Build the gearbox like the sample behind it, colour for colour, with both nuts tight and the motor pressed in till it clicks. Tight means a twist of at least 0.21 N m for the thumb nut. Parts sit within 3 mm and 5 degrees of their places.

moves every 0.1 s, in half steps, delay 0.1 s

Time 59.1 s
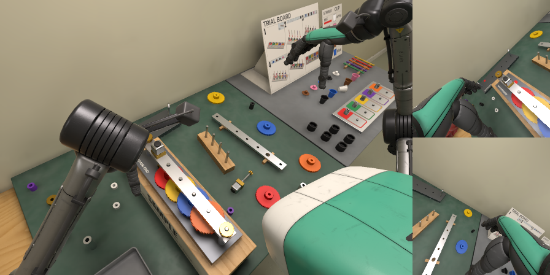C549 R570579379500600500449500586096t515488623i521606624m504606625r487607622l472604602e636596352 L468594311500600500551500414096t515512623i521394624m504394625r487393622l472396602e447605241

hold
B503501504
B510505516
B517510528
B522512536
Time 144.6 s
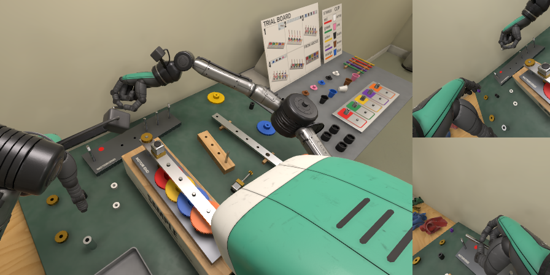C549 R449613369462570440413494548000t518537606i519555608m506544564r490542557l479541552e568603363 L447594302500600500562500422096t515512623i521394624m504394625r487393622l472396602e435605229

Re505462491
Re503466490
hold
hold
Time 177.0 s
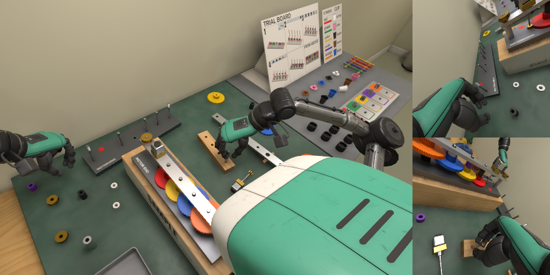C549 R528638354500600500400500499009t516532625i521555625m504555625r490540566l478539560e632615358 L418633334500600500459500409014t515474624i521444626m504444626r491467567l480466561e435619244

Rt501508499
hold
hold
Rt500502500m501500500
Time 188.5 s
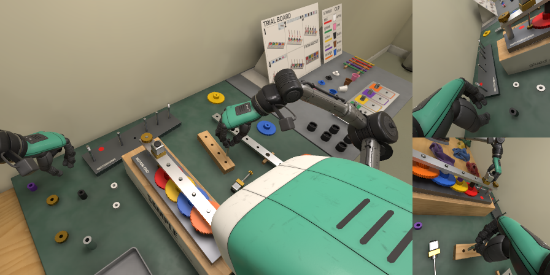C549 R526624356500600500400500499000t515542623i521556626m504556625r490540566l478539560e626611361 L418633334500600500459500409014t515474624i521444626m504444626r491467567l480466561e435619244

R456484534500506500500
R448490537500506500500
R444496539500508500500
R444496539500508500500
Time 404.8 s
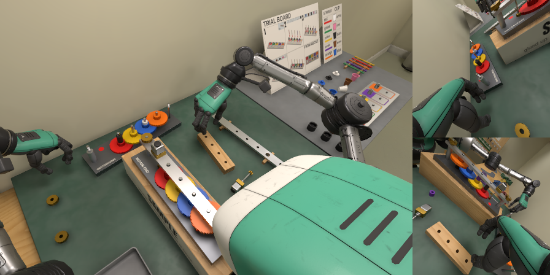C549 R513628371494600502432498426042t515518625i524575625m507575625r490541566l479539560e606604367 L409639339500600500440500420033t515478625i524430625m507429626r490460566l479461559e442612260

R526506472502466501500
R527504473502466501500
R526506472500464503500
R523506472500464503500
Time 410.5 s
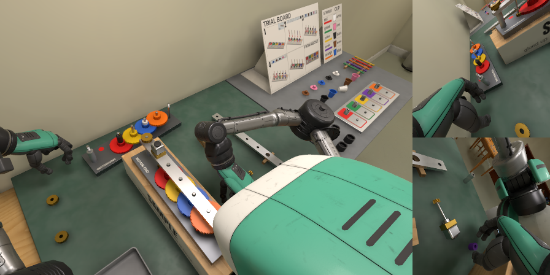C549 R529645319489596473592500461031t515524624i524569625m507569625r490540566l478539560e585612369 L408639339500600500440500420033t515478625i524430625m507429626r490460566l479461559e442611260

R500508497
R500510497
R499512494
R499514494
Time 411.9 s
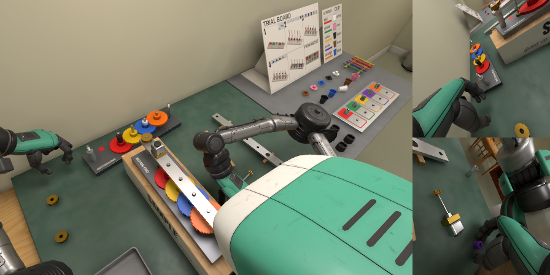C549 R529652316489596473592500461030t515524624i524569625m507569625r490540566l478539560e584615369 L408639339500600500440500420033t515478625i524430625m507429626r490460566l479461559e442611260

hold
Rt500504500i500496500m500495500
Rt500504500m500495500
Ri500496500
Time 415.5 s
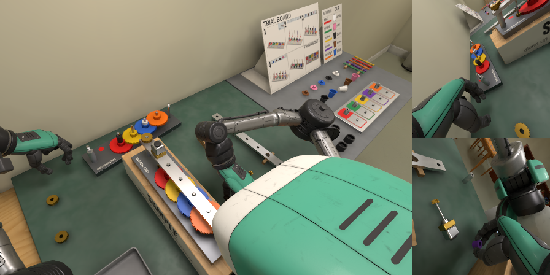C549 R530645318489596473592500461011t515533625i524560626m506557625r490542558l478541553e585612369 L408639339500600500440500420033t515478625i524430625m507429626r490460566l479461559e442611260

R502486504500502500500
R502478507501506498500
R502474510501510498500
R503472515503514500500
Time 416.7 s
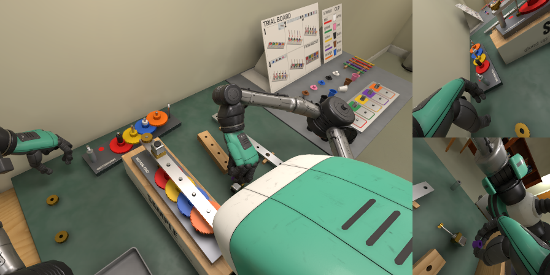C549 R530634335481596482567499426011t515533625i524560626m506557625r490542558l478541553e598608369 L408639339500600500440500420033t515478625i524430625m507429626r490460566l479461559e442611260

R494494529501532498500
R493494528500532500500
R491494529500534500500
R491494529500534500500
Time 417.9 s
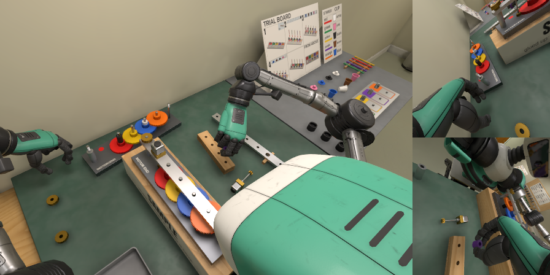C549 R524631356475597501494499400010t516533624i524560626m506557625r490542558l478541553e611608366 L408639339500600500440500420033t515478625i524430625m507429626r490460566l479461559e442611260

R491492526501534498500
R491494526502532501500
R491494526502530501500e514492496
R494494523500526500500
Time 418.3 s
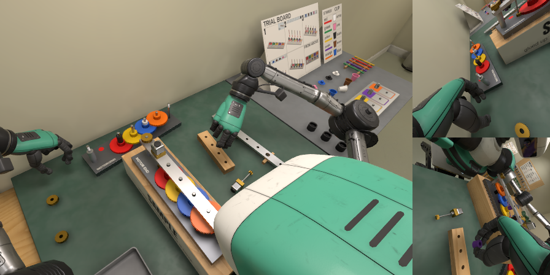C549 R522630362477597507470500405011t516533624i524560626m507557625r490542558l478541553e614607366 L409639339500600500440500420033t515478625i524430625m507429626r490460566l479461559e442611260

R495496519500522500500
R496496515502518501500
R498498512500514500500
R499498507500508500500
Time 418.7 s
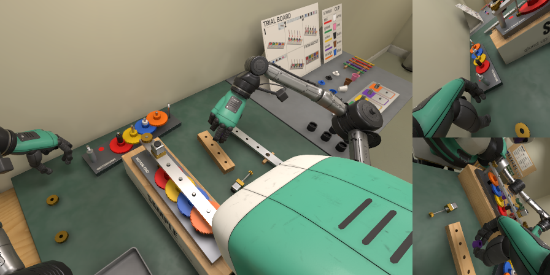C549 R521629365478597510457500409011t516533624i524560626m507557625r490542558l478541553e615607365 L408639339500600500440500420033t515478625i524430625m507429626r490460566l479461559e442611260

R499498504500504500500
R499498502
R498498499500502500500i500496499m499497499
hold
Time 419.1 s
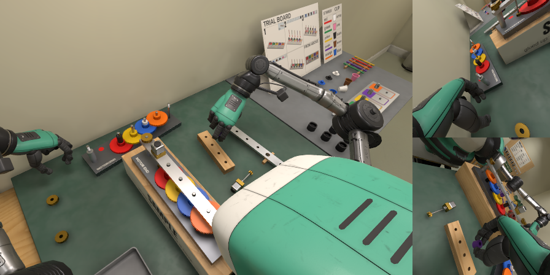C549 R521629366478597511455500411010t516533624i524560626m507557625r490542558l478541553e615607365 L408639339500600500440500420033t515478625i524430625m507429626r490460566l479461559e442611260

hold
hold
R499498502500504500500
R495498506500508500500
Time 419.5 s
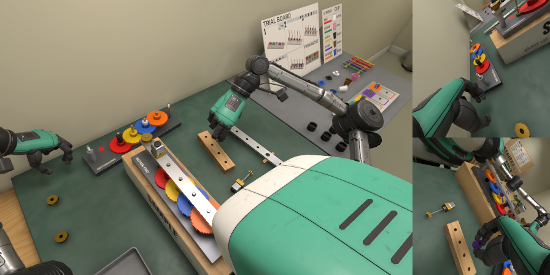C549 R520629366479597511454500411010t516533624i525560626m506556625r490542558l478541553e615607365 L408639339500600500440500420033t515478625i524430625m507429626r490460566l479461559e442611260

R491498508502510501500
R488496508502512501500
R484494510502516501500
R480494515502522501500
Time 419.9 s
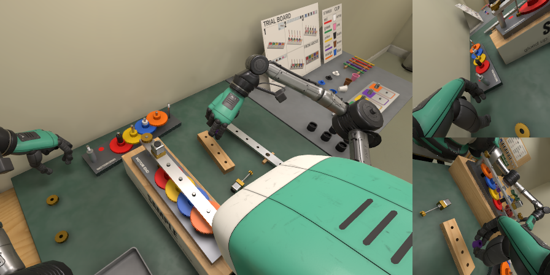C549 R518629368479597513446500416010t516533624i525560626m506556625r490542558l478541553e615606365 L408639339500600500440500420033t515478625i524430625m507429626r490460566l479461559e442611260

R476496516500524500500
R473496519502528501500
R471494520502532501500e493486499
R469492521502534501500
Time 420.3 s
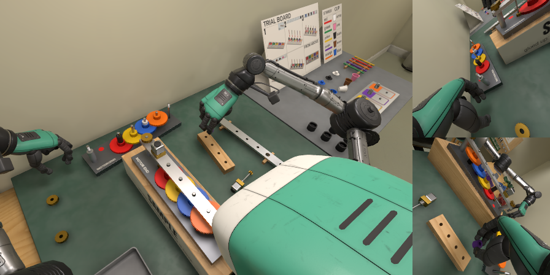C549 R513628373482597518431500428010t516533624i525560626m506556625r490542558l478541553e613605366 L408639339500600500440500420033t515478625i524430625m507429626r490460566l479461559e442611260

R466492522503534503500t500508498m500497498
R465496523502534501500i498495498r499500499
R465494523502534501500t500509497r499500498l500501499
R465494523503534503500t500509498
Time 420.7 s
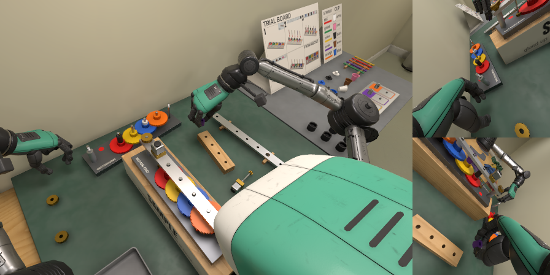C549 R505626378487597522414500448010t515533624i524560626m506556624r490542558l478541553e610602366 L408639339500600500440500420033t515478625i524430625m507429626r490460566l479461559e442611260

R466490522503534503500i499495499r500501498e479480501
R466490522503534500500l500500499
R465490523503534500500
R467490524503534503500
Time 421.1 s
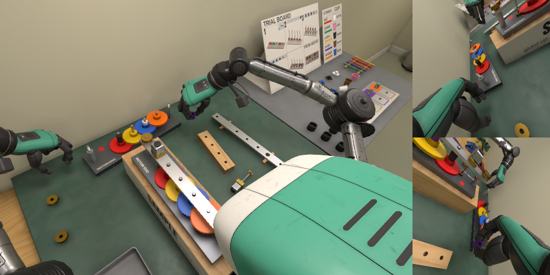C549 R498625383493596526404501472010t515534624i524560626m506556624r490543556l478542551e604599366 L409639339500600500440500420033t515478625i524430625m507429626r490460566l479461559e442611260

R468490523503534503500
R466492522502534501500e465476495
R462492518502534501500
R446496505503534500500
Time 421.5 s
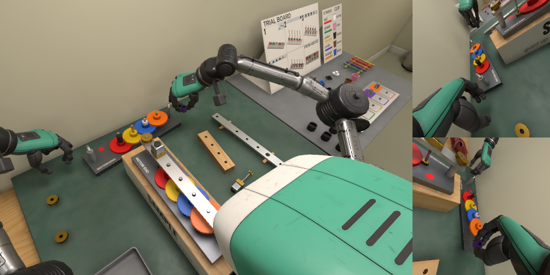C549 R491623389500596528400500498010t515534624i524560626m506556624r490543556l478542551e597594366 L409639339500600500440500420033t515478625i524430625m507429626r490460566l479461559e442611260

R431498489503532500500
R420498475502532501500e416472479
R413498467502530501500
R413498464502528501500
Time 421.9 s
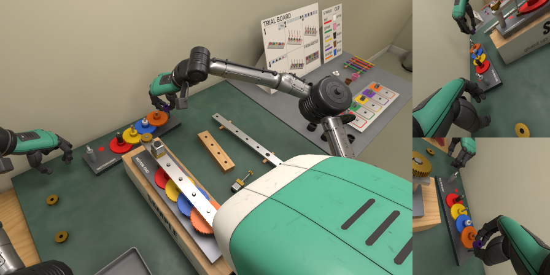C549 R473622385507596528403500525010t515534624i524560626m506556624r490543556l478542551e577588361 L408638339500600500440500420033t515478625i524430625m507429626r490460566l479461559e442611260

R416502464502528501500
R422500469503526500500e409490450
R432502472501522498500
R450508479500518500500
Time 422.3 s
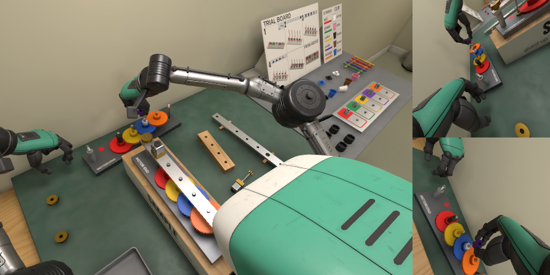C549 R458623379512596527409500542010t515534624i524560626m506556624r490543556l478542551e561586354 L408639339500600500440500420033t515478625i524430625m507429626r490460566l479461559e442611260

R465514486502512501500
R482522493502506501500t501507498m500497499
R494526498t501506498i499495498m500498499r500500501l501500501
R500520500r500499502
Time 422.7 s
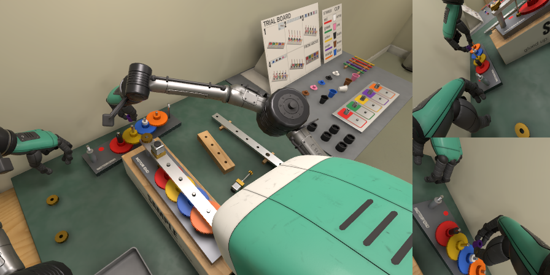C549 R451627377514596526413500549010t515533624i524560626m506557624r490543556l478542551e550589348 L408639339500600500440500420033t515478625i524430625m507429626r490460566l479461559e442611260

R501512498l501499502
Ri499496499m500498500
hold
hold
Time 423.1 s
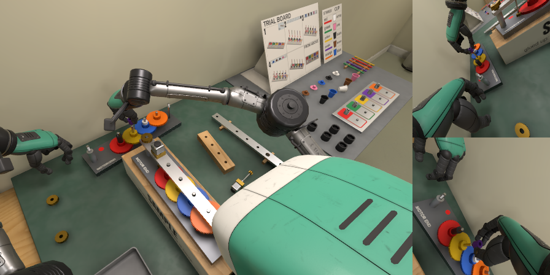C549 R451629377514596526413500549010t515533624i524560626m506557625r490542558l479541553e551589349 L408639339500600500440500420033t515478625i524430625m507429626r490460566l479461559e442611260

R500498500494500501500
R500498500489500504500
R500500497488500505500
R500500497489500504500
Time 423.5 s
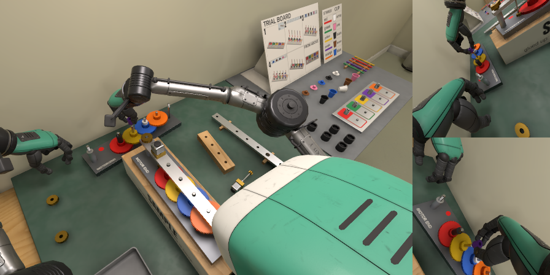C549 R451629376512597520413501549010t515533624i524560626m506557625r490542558l479541553e551590349 L408639339500600500440500420033t515478625i524430625m507429626r490460566l479461559e442611260

R500502500
R500504500
R501506498
R503506500
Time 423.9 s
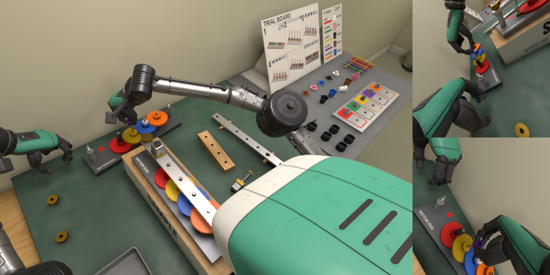C549 R451630376511598517413501549010t515533624i524560626m506557625r490542558l479541553e551591350 L408639339500600500440500420033t515478625i524430625m507429626r490460566l479461559e442611260

hold
hold
R500500500
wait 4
R501500498
R501502498
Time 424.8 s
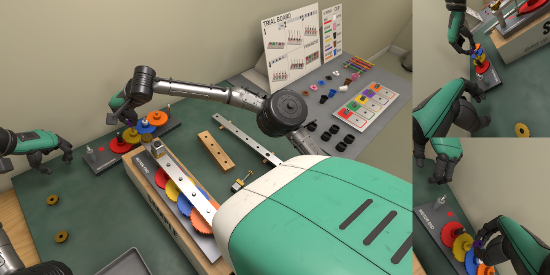C549 R451631376511598517413502549010t515533624i524560626m506557625r490542558l479541553e552591350 L408639339500600500440500420033t515478625i524430625m507429626r490460566l479461559e442611260

Re501494498
R502502501
R501502498
R500506500
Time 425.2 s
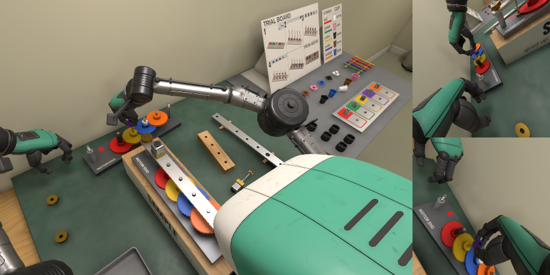C549 R451631376511598517413501549010t515533624i524560626m506557625r490542558l479541553e552590350 L408638339500600500440500420033t515478625i524430625m507429626r490460566l479461559e442610260

R500504500
R500504500m500497498
Rt500508498i499495498
Ri499494498m500497498r500500499l500501499
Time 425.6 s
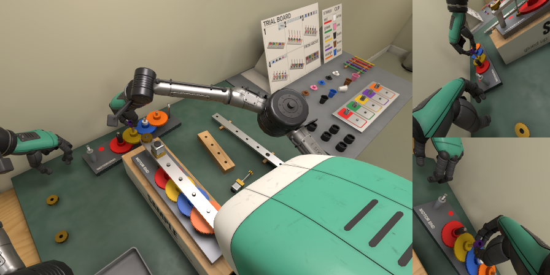C549 R451632376511598517413501549010t515533624i524560626m506556624r490542558l479541553e552591350 L408639339500600500440500420033t515478625i524430625m507429626r490460566l479461559e442611260

Rr500501498
Rt501509498
R500496500i499495499l500500499
R500494500
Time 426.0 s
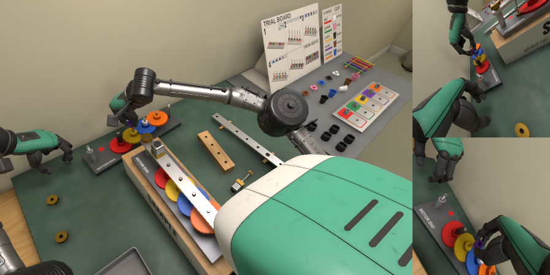C549 R451632376511598517413502549010t515533624i524560626m506556624r490543556l478542552e552591350 L408639339500600500440500420033t515478625i524430625m507429626r490460566l479461559e442611260

R500490500497500500500t501507498i499496499
R502486501495500503500t501506498m500498499r500500501l501500501
R502490501491500505500r500499501
R503494503488500505500
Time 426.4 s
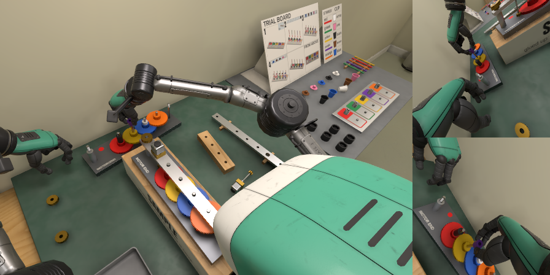C549 R451630376509599513413502549010t515533624i523560626m506556624r490543557l478542552e552591351 L408639339500600500440500420033t515478625i524430625m507429626r490460566l479461559e442611260

R502496504485500506500r500499501l500499501
R502496504485500506500
R502496504485500506500
R502496501485500506500
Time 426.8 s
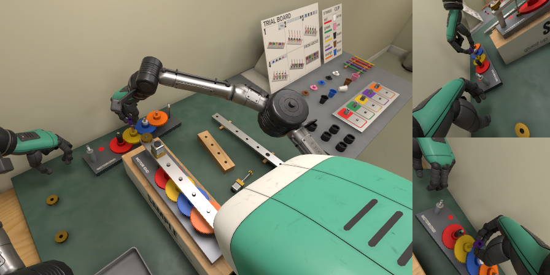C549 R451629377506600503412503548010t515533624i523560626m506556624r490542558l478541553e553593352 L408639339500600500440500420033t515478625i524430625m507429626r490460566l479461559e442611260

R502496501488500505500
R502498501492500504500
R502498501493500502500
hold
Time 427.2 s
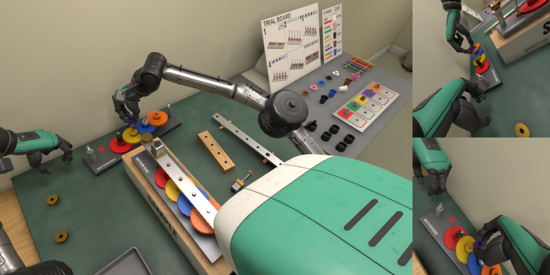C549 R451629377503600495412505548010t515533624i523560626m506556624r490542558l478541553e554594353 L408639339500600500440500420033t515478625i524430625m507429626r490460566l479461559e442611260

R500500500
R500504500
R500504500
R500502500
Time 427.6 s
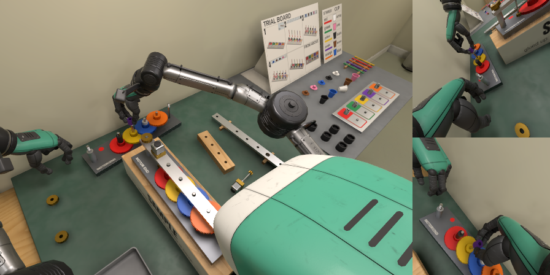C549 R451630377502600494412505548010t515533624i523560626m506556624r490542558l478541553e554595353 L408639339500600500440500420033t515478625i524430625m507429626r490460566l479461559e442611260

hold
hold
R502500501
hold
R502502501
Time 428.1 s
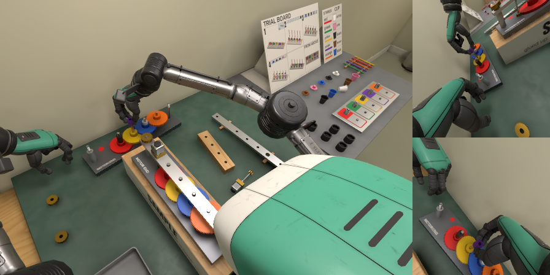C549 R451630377502600494412505548010t515533624i523560626m506556624r490542558l478541553e554595353 L408639339500600500440500420033t515478625i524430625m507429626r490460566l479461559e442611260

R502504501
hold
R500502500
hold
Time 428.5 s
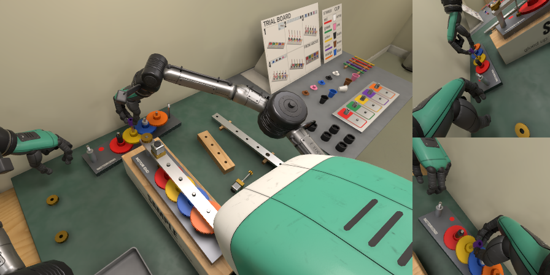C549 R451631377502600494412505548010t515533624i523560626m506556624r490542558l478541553e554595354 L408639339500600500440500420033t515478625i524430625m507429626r490460566l479461559e442611260

R501502498
hold
hold
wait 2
R498500499
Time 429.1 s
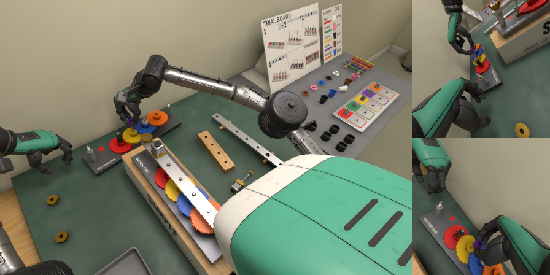C549 R451631377502600494412505548010t515533624i523560626m506556624r490542558l478541553e554596354 L408639339500600500440500420033t515478625i524430625m507429626r490460566l479461559e442611260

R500502497
hold
R500502500
R500502500
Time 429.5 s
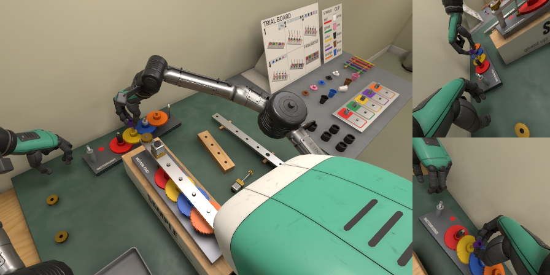C549 R451632377502600494412505548010t515533624i523560626m506556624r490542558l478541553e554596354 L408639339500600500440500420033t515478625i524430625m507429626r490460566l479461559e442611260

R501502498m500499500
R503504500
hold
R500504500t501507498i500495498m500498499
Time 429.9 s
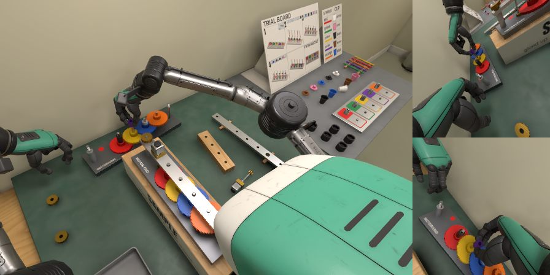C549 R451632377502600494412505548010t515533624i523560626m506557624r490542558l478541553e554596354 L409639339500600500440500420033t515478625i524430625m507429626r490460566l479461559e442611260

Rt501508498
Rt501509498i499494498m500497499r500501499l500501499
Rr500501498
hold
Rl501501499
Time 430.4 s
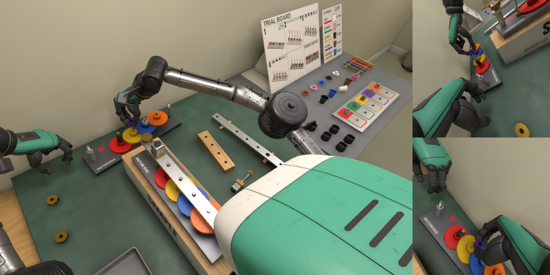C549 R451632377502600494412505548010t515534624i524560626m506556624r490543557l478541552e554596354 L409639339500600500440500420033t515478625i524430625m507429626r490460566l479461559e442611260

R498504499
hold
hold
R499504502
hold
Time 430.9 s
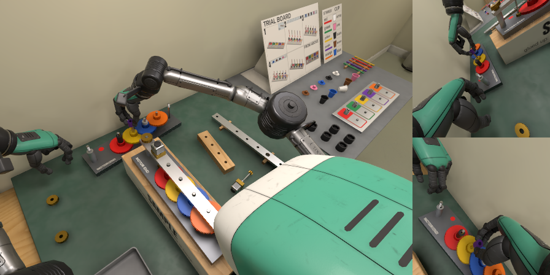C549 R451632377502600494412505548010t515534624i524560626m506556624r490543556l479542551e554596354 L409639339500600500440500420033t515478625i524430625m507429626r490460566l479461559e442611260

hold
hold
hold
R501502498
hold
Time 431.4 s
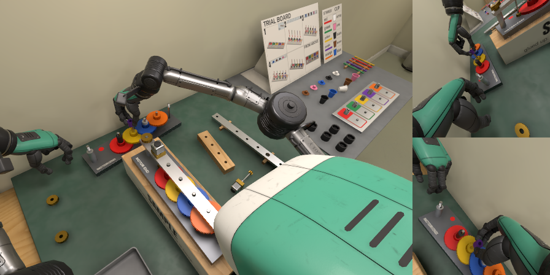C549 R451632377502600494412505548009t515534624i524560626m506556624r490543556l479542551e554596354 L409639339500600500440500420033t515478625i524430625m507429626r490460566l479461559e442611260

R501500498
R501494498
R501488498
R501480498t501506498i499496499m500499500l500499500
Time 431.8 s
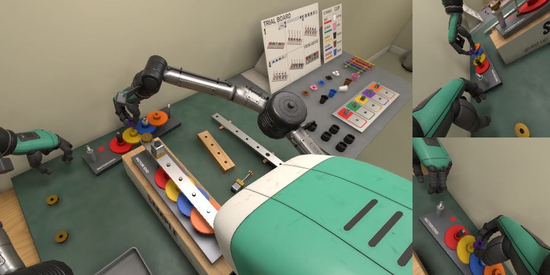C549 R451631377502600494412505548010t515534624i524560626m506556624r490543556l479542551e554596354 L408639339500600500440500420033t515478625i524430625m507429626r490460566l479461559e442611260

R501476498r500500501l500499501
R501478498m500498499
R501482498r500500502l500500502
hold
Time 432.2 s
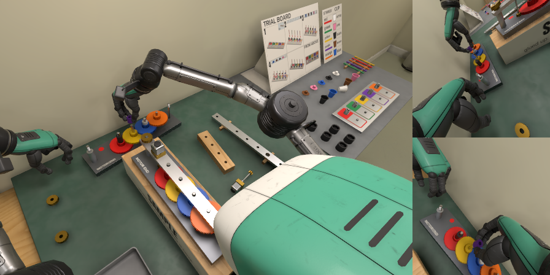C549 R451627377502600494412505548010t515534624i524560626m506557625r490543557l478541552e554594353 L408639339500600500440500420033t515478625i524430625m507429626r490460566l479461559e442611260

R500498500
R500504500e501492498
hold
R500502500
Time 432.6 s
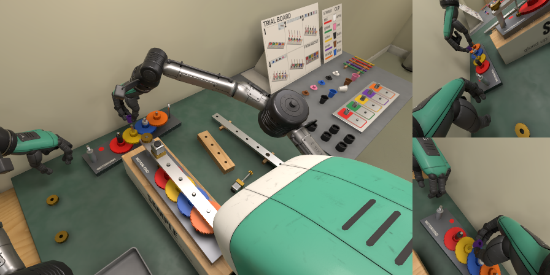C549 R451627377502600494412505548010t515534624i524560626m506557625r490543558l478541553e554593353 L409639339500600499440500420033t515478625i524430625m507429626r490460566l479461559e442612260

hold
hold
hold
R500502500
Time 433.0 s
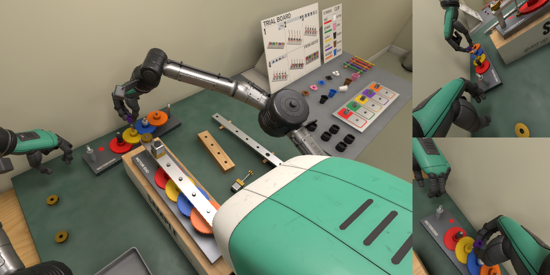C549 R451627377502600494412505548010t515534624i524560626m506557625r490543558l478541553e554593353 L409639339500600500440500420033t515478625i524430625m507429626r490460566l479461559e442611260

R499504502
R499504502
R500506500
R500508500
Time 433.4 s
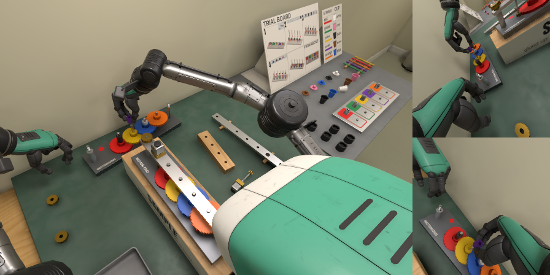C549 R451628377502600494412505548010t515534624i524560626m506557625r490543558l478541553e553593353 L408639339500600500440500420033t515478625i524430625m507429626r490460566l479461559e442611260

R500510500
R500510500
R503508500
R503506500
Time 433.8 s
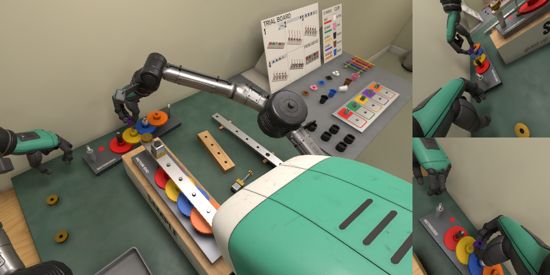C549 R451630377502600494412505548010t515534624i524560626m506557625r490543558l478541553e554594353 L408639339500600500440500420033t515478625i524430625m507429626r490460566l479461559e442611260

R501504498
R500502500
R500502500
hold
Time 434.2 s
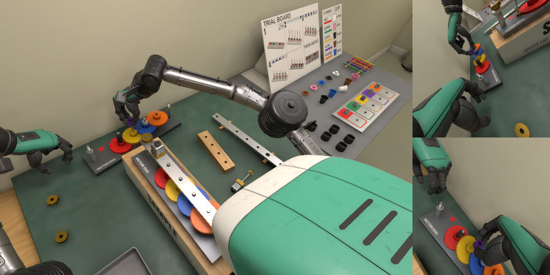C549 R451631377502600494412505548010t515534624i524560626m506557625r490543558l478541553e554595354 L408639339500600500440500420033t515478625i524430625m507429626r490460566l479461559e442611260

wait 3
R502500501
hold
R500502500
R501504498
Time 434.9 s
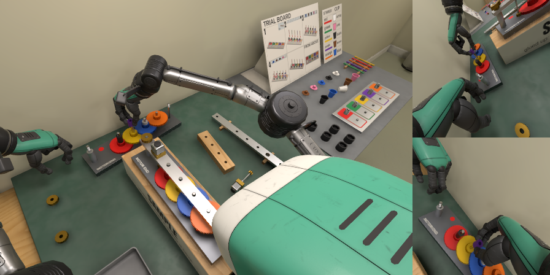C549 R451631377502600494412505548010t515534624i524560626m506557625r490543558l478541553e554595354 L408639339500600500440500420033t515478625i524430625m507429626r490460566l479461559e442611260

R501504498
R500504500
R500504500
hold
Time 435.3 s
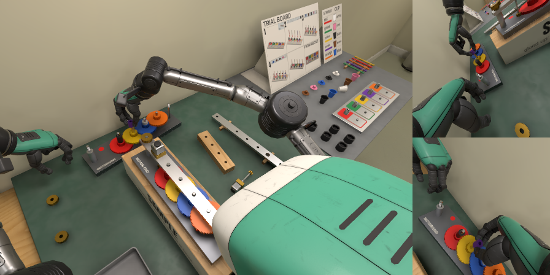C549 R451632377502600494412505548010t515534624i524560626m506557625r490543558l478541553e554595354 L408639339500600500440500420033t515478625i524430625m507429626r490460566l479461559e442611260

hold
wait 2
R500502500
R501506498
R501510498
